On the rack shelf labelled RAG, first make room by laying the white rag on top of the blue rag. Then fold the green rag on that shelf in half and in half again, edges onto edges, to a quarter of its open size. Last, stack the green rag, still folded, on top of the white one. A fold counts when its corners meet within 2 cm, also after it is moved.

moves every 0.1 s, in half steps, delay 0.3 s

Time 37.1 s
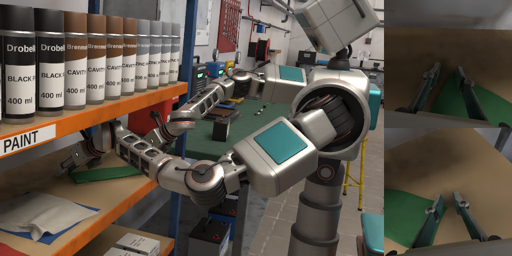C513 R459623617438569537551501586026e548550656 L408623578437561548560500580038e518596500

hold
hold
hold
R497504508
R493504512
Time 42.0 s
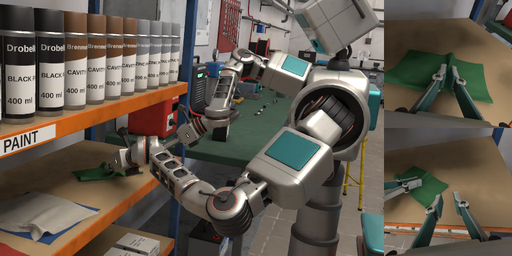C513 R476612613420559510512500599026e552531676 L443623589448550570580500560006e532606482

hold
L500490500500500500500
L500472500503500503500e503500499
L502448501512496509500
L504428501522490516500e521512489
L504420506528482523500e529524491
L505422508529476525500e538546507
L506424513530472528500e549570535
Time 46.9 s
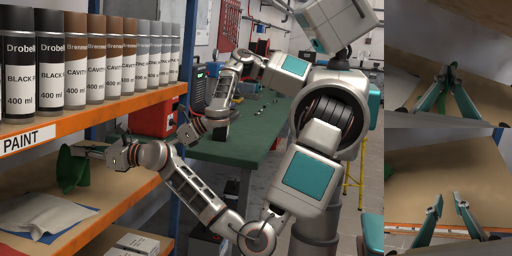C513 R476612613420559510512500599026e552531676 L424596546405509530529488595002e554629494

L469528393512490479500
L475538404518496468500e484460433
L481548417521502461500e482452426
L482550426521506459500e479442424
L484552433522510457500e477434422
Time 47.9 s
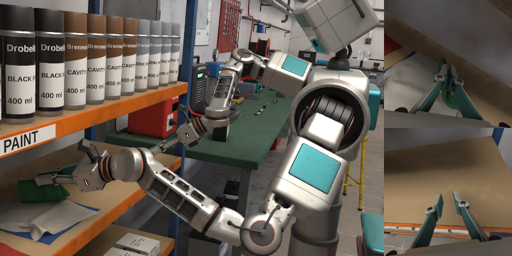C513 R476612613420559510512500599026e552531676 L412606508408532524514470594002e549615473

L491540443518512473500
L492528450511510481500
L495516466
hold
L498504493499500497500
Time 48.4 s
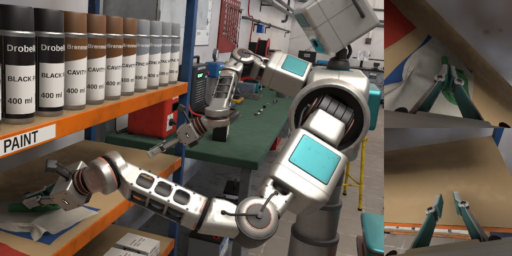C513 R476612613420559510512500599026e552531676 L410617496422549538512452587002e543603466

hold
L500500500
hold
L502490513496498505500
L507474534490492516500
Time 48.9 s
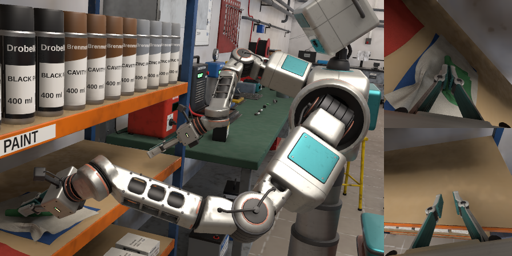C513 R476612613420559510512500599026e552531676 L409619492425552541512450586002e541601466

L512458555487488525500
L515450563481486534500
L515446563480486537500e535554521
L514446560479486539500e531562539
L515444559479488541500e526566552
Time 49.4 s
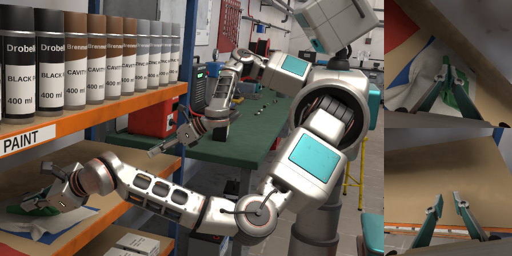C513 R476612613420559510512500599026e552531676 L410616496421549536512454588002e544603465

L514442560479488541500e524568562
L516444561478490543500e523568572
L517446566478490543500e519566582
L519448571477492540500e521562584
L523450577477494539500e521556584
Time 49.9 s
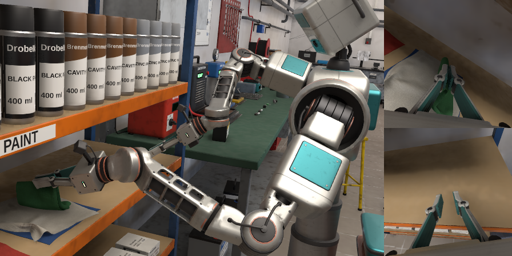C513 R476612613420559510512500599026e552531676 L413605508407531523514471595002e549615472

L542462577478498532500e532552569
L571476575482502521500e550546544
L598488570485506512500e564542523
L613492569487508506500e571536511
L617494570490510498500e564528506
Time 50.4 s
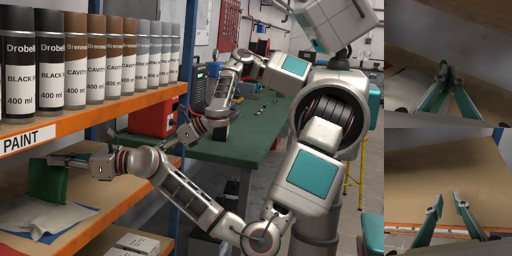C513 R476612613420559510512500599026e552531676 L417595523401508515514490599002e554626488

L613494575492510487500e545520506
L607494579494512476500e519510513
L597494584492512469500e490506526
L583496588490512462500e461500548
L567496590489512460500e435494572
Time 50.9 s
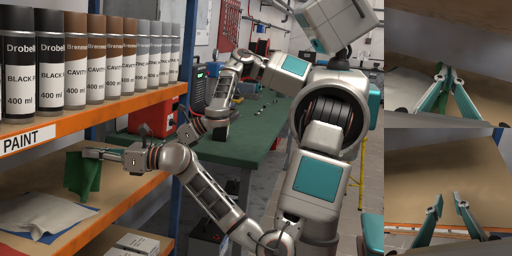C513 R476612613420559510512500599026e552531676 L438593537402506519519500598002e566634491

L556496593489512455500e416488597
L549496594487512455500e409480620
L540494578488510462500
L524494551490508475500
L513498524494504487500
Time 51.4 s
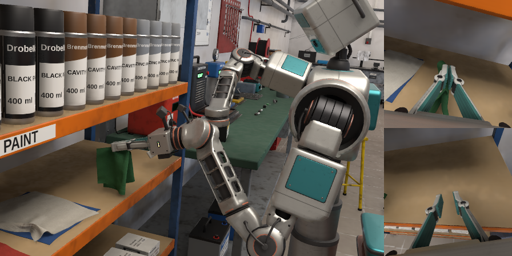C513 R476613613420559510512500599026e552531676 L454592554408530525526500596002e559634502

R501500498
hold
L500500500
hold
R500500500
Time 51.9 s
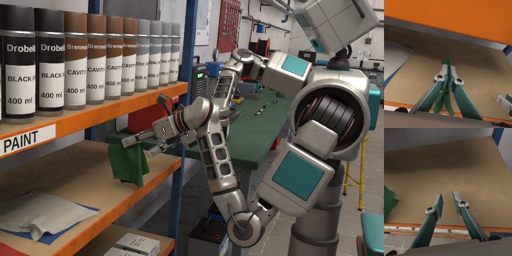C513 R476612613420559510512500599026e552531676 L459591564416547527531500595002e549631516

hold
hold
hold
hold
hold
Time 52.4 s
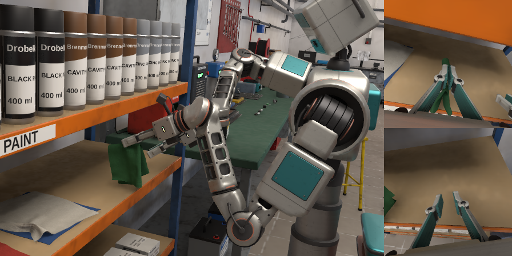C513 R476612613420559510512500599026e552531676 L459591564416547527531500595002e549631516

hold
hold
hold
hold
hold
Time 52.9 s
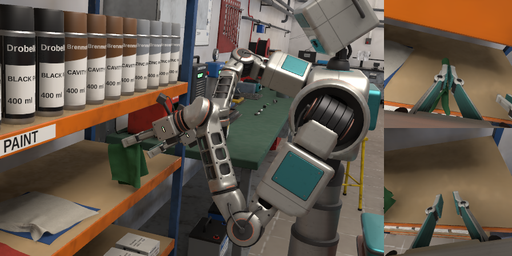C513 R476612613420559510512500599026e552531676 L459591564416547527531500595002e549631516

hold
hold
hold
hold
hold
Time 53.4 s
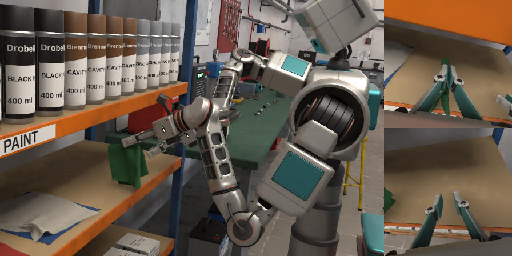C513 R476612613420559510512500599026e552531676 L459591564416547527531500595002e549631516

hold
R518498526500502500500 L499492497
R537494552 L501486498
R551492576500504500500e524470562 L503496510497500503500
R557492584e529458560 L509514527494500506500
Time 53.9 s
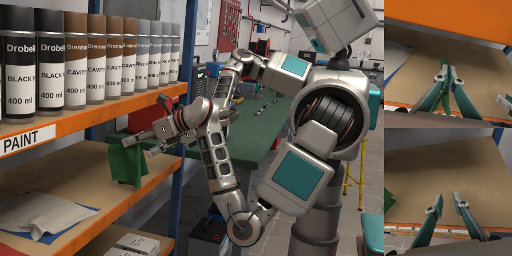C513 R476612613420559510512500599026e552531676 L459591564416547527531500595002e549631516

R557492584500504500500e533444548 L515540552488500510500
R554492579501504498500e536434536 L519562577483500511500
R538494559501504498500e527450520 L518576596477500511500
Re516470510 L513582605472500507500
R508500513 L503586603468500501500
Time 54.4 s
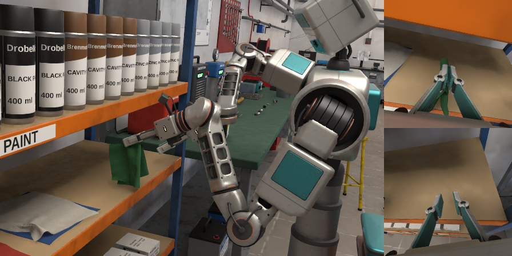C513 R485611626420558511514500599026e557525686 L460592567415546526530504595002e550632516

L492586599466498494500
L488580591465496490500
L488572581469494487500
L494556570477496487500
L500538559
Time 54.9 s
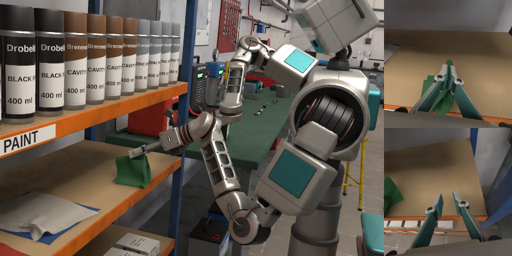C513 R490610634420559512515500599026e560519689 L462609587413547516529523593002e553633523

L502522541496500494500
L503510522499500497500
hold
hold
hold
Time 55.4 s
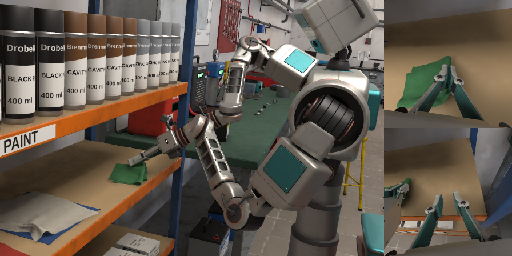C513 R490610634420559513515500599026e560519688 L460619601416555506529534589002e550630536

L501496503500500500510
L501494504500500500523
L502492507
L502490507501500498527
L502478505507500498500
L499466502512500496500
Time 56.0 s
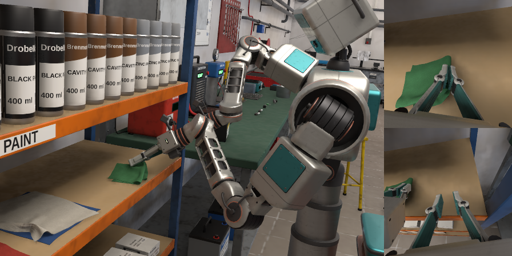C513 R490610634420559513515500599026e560519689 L461619602417555506529534589002e550630538

L491462484522496493500e504496518
L478464462528494489500e503498510
L463480433531490486500e501500492
L450492409531488486500e494502476
L442504396531486484500
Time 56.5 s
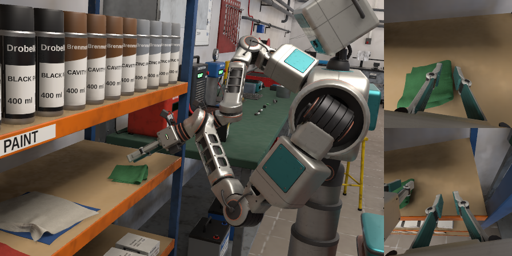C513 R490610634420559513515500599026e560519689 L460615603418556509529529591029e550629541

L440510391529484485500
L437520392521484484500
L438528401510486484500
L454524428502490488500
hold
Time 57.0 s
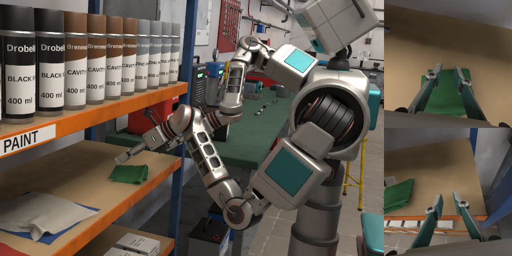C513 R490610634420559513515500599026e560519689 L451613586423562515523505597029e549630537

hold
hold
hold
hold
L500500500
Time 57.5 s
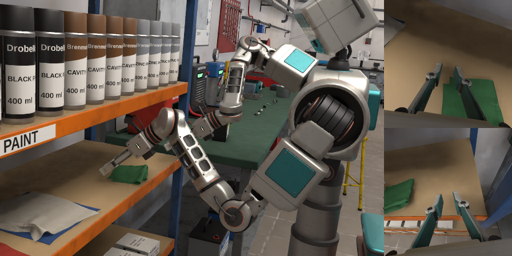C513 R490610634420559513515500599026e560519689 L443617573427567513517500598029e546628532

hold
L499500502
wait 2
L505514498
L508528495e519514488
L508538495e523516483
L506534496e521514484
L505524491
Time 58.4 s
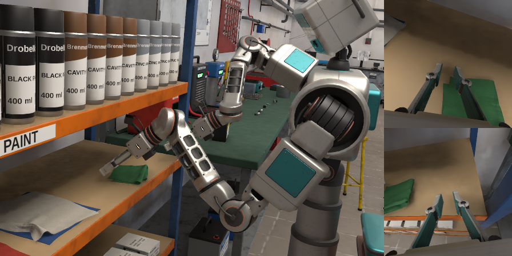C513 R490610634420559513515500599026e560519689 L443618573427567513517500599029e546628532

L509514486
L510506484
L510506484
L509506486
L509506488
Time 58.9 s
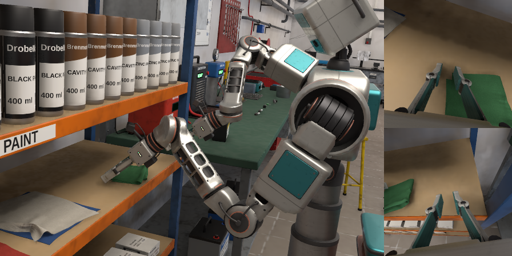C513 R490610634420559513515500599026e560519689 L445622571427567513517500599030e549631529

hold
hold
hold
hold
L503506492
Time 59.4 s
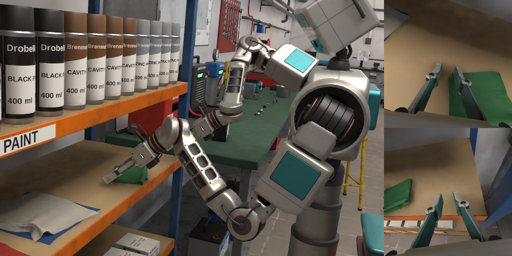C513 R490610634420559513515500599026e560519689 L447622569427566513517499598030e551632527

L506506489
L507506486
L509506486
hold
hold
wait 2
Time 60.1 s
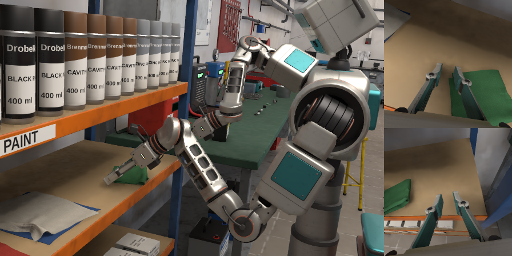C513 R490610634420559513515500599026e560519689 L448622567426566513517499598030e552633526

L499488497
L501468503498500499500
L503452527500498506500
L509448557500494511500
L515454586502490518500e503494556
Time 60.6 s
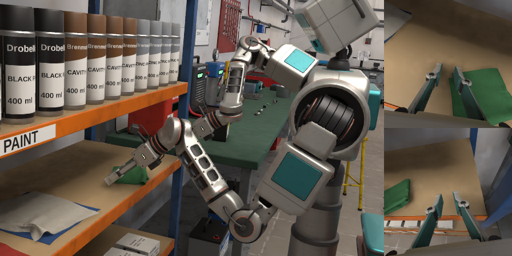C513 R490610634420559513515500599026e560519689 L448622567427567513517500599029e552633526

L518462602501488520506e510496561
L525476611503488520500
L529488615501488520510
L532498618502486518500
L531502613502488518500e512492549
